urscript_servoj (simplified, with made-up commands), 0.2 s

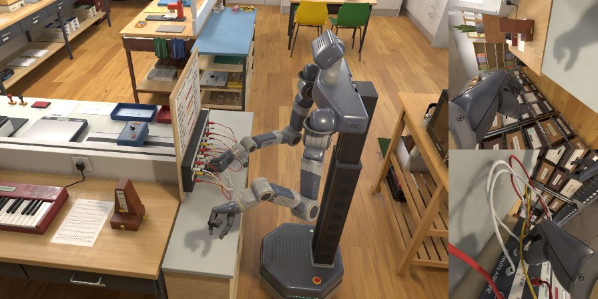R joints -10 14 -29 86 0 -21 -73, 557 93 101, 96 -1 -28, 1 100 0, 0, tips 15 36 124, 16 54 126, 7 44 69, -10 41 61, -21 40 55. L joints 76 33 -32 103 32 -74 -68, 445 561 190, 25 66 -71, -93 36 0, 13, tips 15 -27 125, 15 -67 125, 6 -43 74, -10 -40 66, -22 -39 59. Torso joints 664. Base. Camera 316 1390 1222, 9 -79 -61, -99 -11 -1
right: servoj([-0.1783, 0.2458, -0.5139, 1.5035, -0.0023, -0.3700, -1.2708])
right: rq_move(255)
right: set_thumb([0.015, 0.036, 0.124])
right: set_index([0.016, 0.054, 0.126])
right: set_middle([0.007, 0.044, 0.069])
right: set_ring([-0.010, 0.041, 0.061])
right: set_little([-0.021, 0.040, 0.055])
left: servoj([1.3323, 0.5691, -0.5589, 1.7961, 0.5610, -1.3002, -1.1950])
left: rq_move(220)
left: set_thumb([0.015, -0.027, 0.125])
left: set_index([0.015, -0.067, 0.125])
left: set_middle([0.006, -0.043, 0.074])
left: set_ring([-0.010, -0.040, 0.066])
left: set_little([-0.022, -0.039, 0.059])
set_torso([0.664])
set_base([0.000, 0.000, 0.0000])

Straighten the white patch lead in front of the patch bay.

right: servoj([-0.1712, 0.2614, -0.5145, 1.4864, 0.0102, -0.3644, -1.2773])
right: set_thumb([0.015, 0.038, 0.124])
right: set_index([0.016, 0.051, 0.125])
right: set_middle([0.007, 0.044, 0.071])
right: set_ring([-0.010, 0.040, 0.063])
right: set_little([-0.021, 0.039, 0.057])
left: servoj([1.3301, 0.5702, -0.5598, 1.7940, 0.5590, -1.2990, -1.1933])
left: rq_move(221)
left: set_index([0.015, -0.066, 0.125])
left: set_middle([0.006, -0.043, 0.073])
left: set_little([-0.022, -0.040, 0.059])
set_base([0.000, 0.000, 0.0002])
